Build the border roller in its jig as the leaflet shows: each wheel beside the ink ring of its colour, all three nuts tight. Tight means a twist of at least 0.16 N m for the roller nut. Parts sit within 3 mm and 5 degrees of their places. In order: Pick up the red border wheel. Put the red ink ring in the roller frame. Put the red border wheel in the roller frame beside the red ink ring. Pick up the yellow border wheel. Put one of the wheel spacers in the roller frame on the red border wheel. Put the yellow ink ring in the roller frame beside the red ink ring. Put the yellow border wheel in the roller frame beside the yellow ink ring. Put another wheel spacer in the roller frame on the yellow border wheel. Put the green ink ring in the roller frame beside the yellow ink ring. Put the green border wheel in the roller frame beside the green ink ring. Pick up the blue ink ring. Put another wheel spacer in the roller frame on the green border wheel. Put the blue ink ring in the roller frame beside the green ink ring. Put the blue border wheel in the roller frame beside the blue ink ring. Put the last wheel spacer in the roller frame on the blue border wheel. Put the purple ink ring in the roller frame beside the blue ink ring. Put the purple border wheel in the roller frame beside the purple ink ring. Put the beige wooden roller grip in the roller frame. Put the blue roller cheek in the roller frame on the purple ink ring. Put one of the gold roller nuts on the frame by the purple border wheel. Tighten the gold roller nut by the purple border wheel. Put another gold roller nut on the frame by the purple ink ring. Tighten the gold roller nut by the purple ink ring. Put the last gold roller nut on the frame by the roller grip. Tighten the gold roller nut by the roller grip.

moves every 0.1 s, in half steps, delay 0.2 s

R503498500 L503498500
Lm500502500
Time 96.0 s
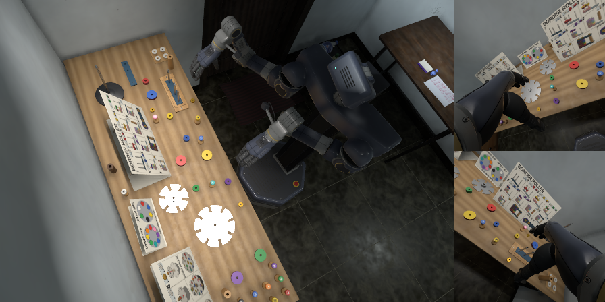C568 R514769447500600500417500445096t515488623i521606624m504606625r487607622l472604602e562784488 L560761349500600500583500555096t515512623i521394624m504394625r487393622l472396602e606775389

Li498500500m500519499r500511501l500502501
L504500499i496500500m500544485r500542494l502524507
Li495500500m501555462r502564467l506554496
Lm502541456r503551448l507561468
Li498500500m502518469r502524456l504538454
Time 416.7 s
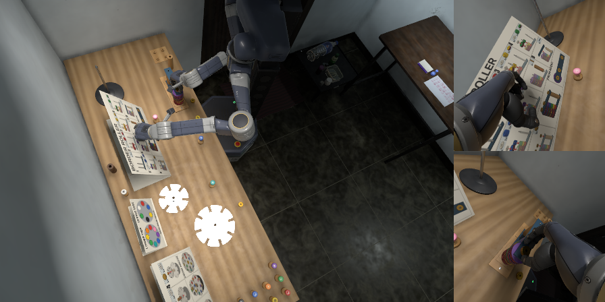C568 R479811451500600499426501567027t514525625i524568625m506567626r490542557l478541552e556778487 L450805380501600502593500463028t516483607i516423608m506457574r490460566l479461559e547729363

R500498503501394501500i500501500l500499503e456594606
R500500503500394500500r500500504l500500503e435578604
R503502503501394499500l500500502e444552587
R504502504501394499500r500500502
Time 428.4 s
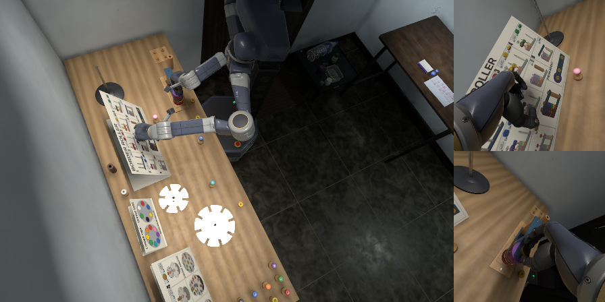C568 R479812451500600500433500574029t515525624i524569626m507568625r490542558l478541553e555777487 L450805379501600502593500463028t516483607i516423608m506457574r490460566l479461559e547729363

R498498504500394500500r500500504l500500503e458592604
R500500503500394500500l500500502e436578605
R506502503500394500500r500500502e444554590
R506502503500394497500r500500502
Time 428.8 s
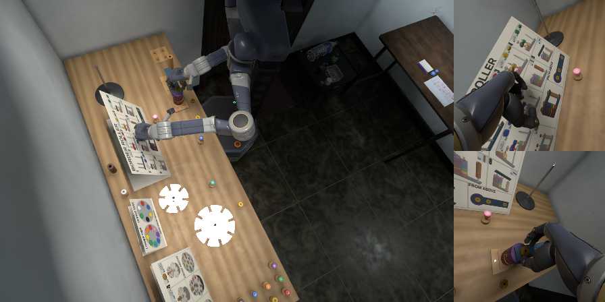C568 R479811451499600500400499501031t515524624i524569626m507570625r490540564l478540557e549796509 L450805380501600502593500463028t516483607i516423608m506457574r490460566l479461559e547729363

R503500503500394497500l501500501
R498500504500396500500
R498500504499396499500
R497500503499394499500l500499501
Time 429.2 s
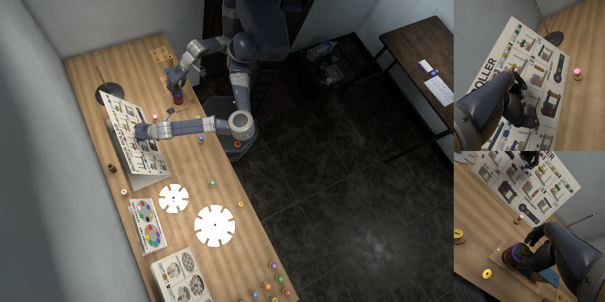C568 R480811451500600501431501428031t515524624i524569626m507570625r490540566l479540559e541801518 L450805380501600502593500463028t516483607i516423608m507457574r490460566l479461559e547730363

R497500503499394499500e447476451
R498504504500394497500
R500510503500398497500
R498510504499412499500
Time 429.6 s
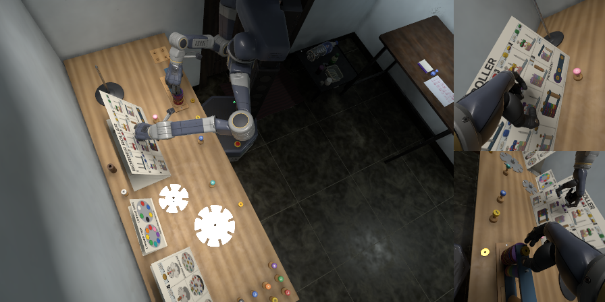C568 R479812451499600501495501400031t515524624i524569626m507570625r490540566l479539559e534798512 L450805380501600502593500463028t516483607i516423608m506457574r490460566l479461559e547730363

R498506504499432499500
R500502503500464500500
R501500501500490500500
hold
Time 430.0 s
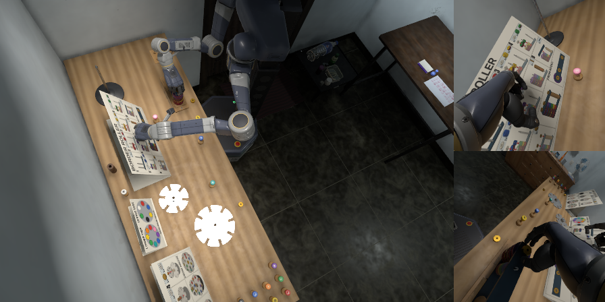C568 R479814451500600500561500421031t515524624i524569626m507570625r490540566l479539560e520791505 L450805380501600502593500463028t516483607i516423608m506457574r490460566l479461559e547730363

R501498501500500500500
hold
hold
R503500503500502500500t500504500i500494500m500496500
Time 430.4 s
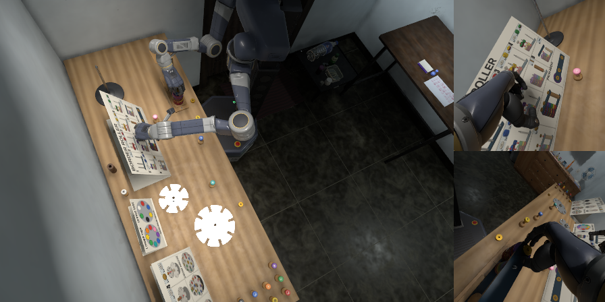C568 R479814451500600500563500422031t515524624i524569626m507570625r490540566l479539560e519791505 L450805380501600502593500463028t516483607i516423608m506457574r490460566l479461559e547730363

R503500503500506500500t500505500m500495500
R501498501500506500500i499493500m500495500
R501498501500504500500t500504500i499493500m500495500
R503498503499506501500t500504500i500498499m500495500
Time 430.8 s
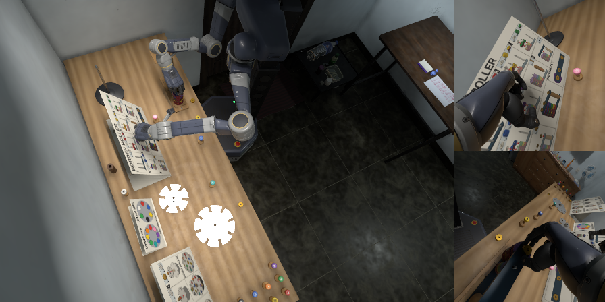C568 R479814451500600500561500421024t515527624i524565626m507567625r490540566l479539560e520792505 L450805380501600502593500463028t516483607i516423608m506457574r490460566l479461559e547730363

R503498503499510501500t500499500i500499499m500495500
R503498503500526500500t501503499i499495499m500499499e521506502
R503500503500546500500t501509497i499492498m499497498r500500498l500501498
R503500503500572500500t502512497m499496498r500500497l501500497
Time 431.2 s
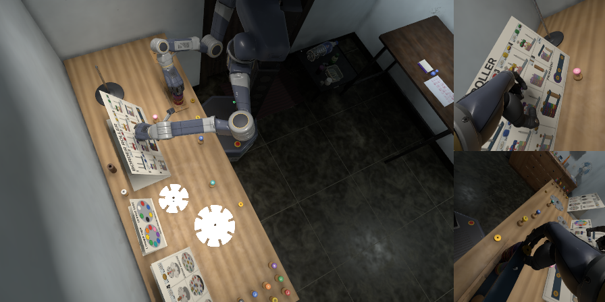C568 R479814451500600500557500418020t514528625i524563626m507563626r490540566l479539560e521792506 L450805379501600502593500463028t516483607i516423608m506457574r490460566l479461559e547730363

R501500504500594500500l501501497
R501500504500604500500m500495498r500500497l501501497
R503500503500606500500t502511497i498493498m500494497r500500497e559524543
R503500503500606500500t502512497i498491498m500493497l500500498
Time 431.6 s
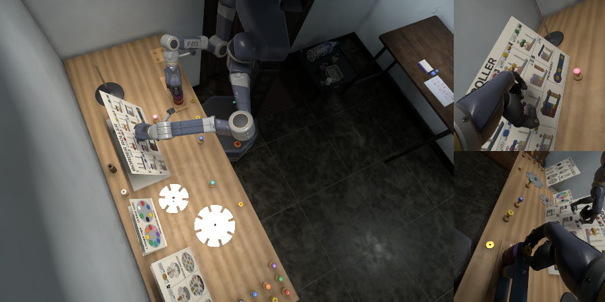C568 R479814451500600500497500400017t514530624i525561626m506563625r490540563l479540557e535799515 L450805380501600502593500463028t516483607i516423608m507457574r490460566l479461559e547729363

R503500503501604501500t502513496r500500497l500500498
R503500503501604501500i498491497l500500498
R503502503500606500500m500493497r500501497l500501498
R503502500500606500500l500501498e525478447
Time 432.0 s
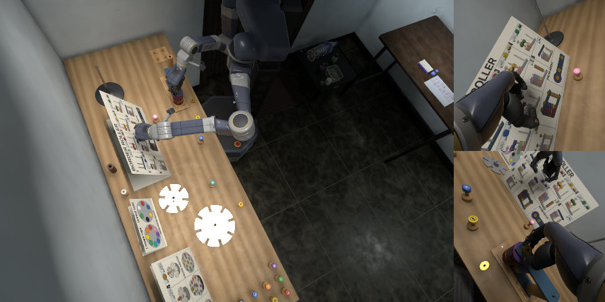C568 R479814451500600500426500433016t514531624i525561626m506563625r490540560l479540554e543801519 L450805379501600502593500463028t516483607i516423608m506457574r490460566l479461559e547730363

R503500500501606501500
R503500500501606501500t503513497r500501498l500501499
R501500501500604500500
R501500501500604500500
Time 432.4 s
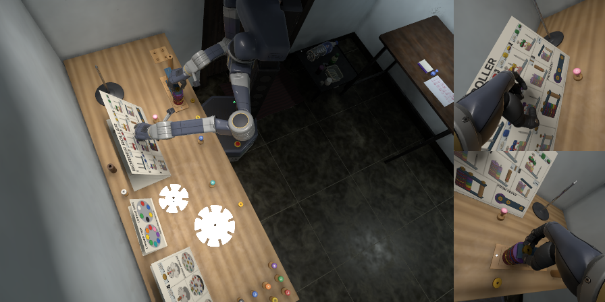C568 R479814451500600500400500498016t514531624i524560626m506563625r490541558l478541552e547797510 L450805380501600502593500463028t516483607i516423608m507457574r490460566l479461559e547730363

R501500501501606499500t504513496r499501499
R501500501499606499500e471418415
R500500503500602500500e474406418
R501500501500586500500e474406431
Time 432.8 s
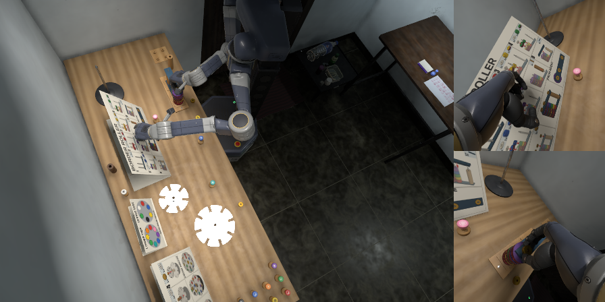C568 R479814451500600500438500578016t514531624i524560626m506563625r490542556l478542551e543780487 L450805380501600502593500463028t516483607i516423608m506457574r490460566l479461559e547729363

R503498500500566500500e471422454
R503498500499536501500
hold
hold
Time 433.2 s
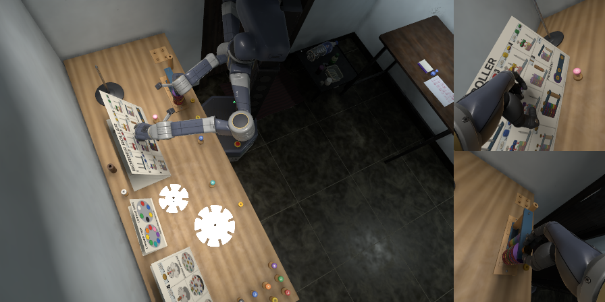C568 R479814451500600501492499600016t514531624i525561626m506562625r490542556l478542551e539765476 L450805380501600502593500463028t516483607i516423608m506457574r490460566l479461559e547729363

R501500501500500500500
hold
hold
R501498501499498499500t502510497i498493498m500495498r500501500e504490496
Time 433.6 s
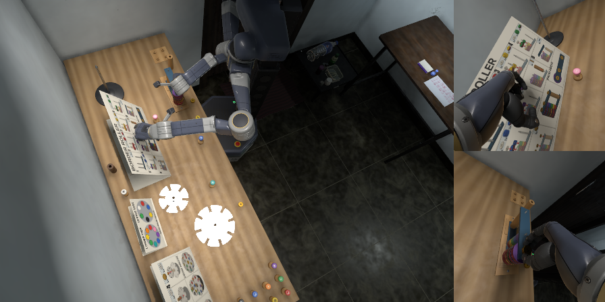C568 R479814451499600501494499600016t514531624i524561626m506562625r490542556l478542551e538764476 L450805380501600502593500463028t516483607i516423608m507457574r490460566l479461559e547729363

R501498501499492499500t501503499i499498499m500498499r500501500e511492498
R503496500500474500500t500499500i500501500m500501500r500499500e527504502
R503492500500452500500t500498500i500502500m500502500r500499500
R504488502499426501500t499497500i500502500m500503500
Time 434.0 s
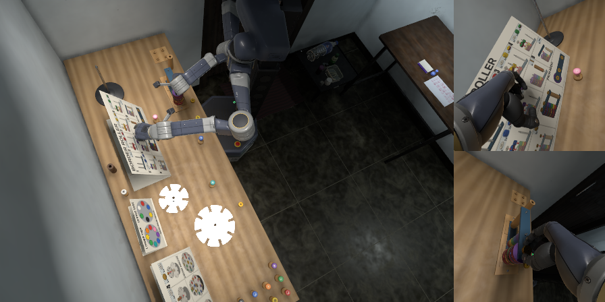C568 R479814451500600500491500600017t515531624i524561626m506563625r490543556l478542551e540764476 L450805380501600502593500463028t516483607i516423608m506457574r490460566l479461559e547730363

R504484504499404501500t500496500i500503500m500503500
R504490504501394501500t500495500i499508499m500505500r500500503l501498502
R501496504501394501500m500503500r500499504l500499502e536578578
R498498504501394501500i499504499r500499507l501498505e496590593
